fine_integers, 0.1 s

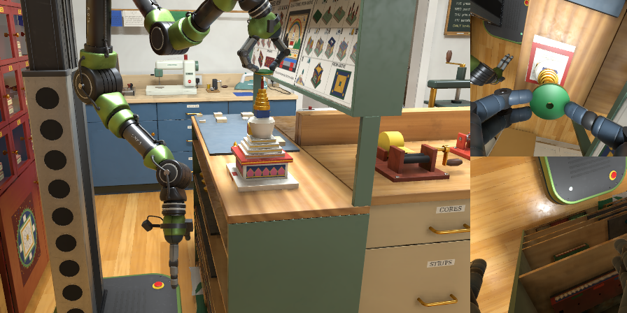R 229 -388 686, 8 20 -98, 19 96 21, 126, tips 0 -88 137, 12 87 138, -12 87 138. L 476 -266 1168, -1 0 -100, 98 18 -1, 36, tips 0 27 129, 12 -27 131, -12 -27 131. Base. Camera 202 -1360 1277, 17 94 -30, 98 -18 1
22865,-38782,68635,3105,30488,3182,12610,0,-8817,13704,1151,8716,13841,-1152,8697,13804,47554,-26599,116836,-20144,-24085,120,3602,0,2656,12913,1151,-2660,13074,-1152,-2651,13076,0,0,0

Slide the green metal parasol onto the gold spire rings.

22870,-38772,68641,3105,30497,3161,12610,0,-8822,13699,1151,8746,13824,-1151,8703,13796,47199,-26630,116346,-20200,-24150,2,2104,0,1614,12406,1152,-1806,12730,-1151,-1796,12712,2,11,1
